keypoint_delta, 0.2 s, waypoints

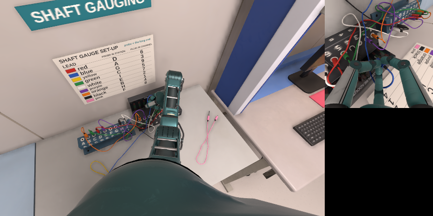R -70 676 477, -70 70 15, -62 -70 35, 3, tips 0 -2 146, 12 7 151, -12 7 151. Base. Camera 1706, 0 83 56, 100 0 0

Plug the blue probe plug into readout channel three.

R497523506511510475513518468t500501499i484491491m516491490 B501500500
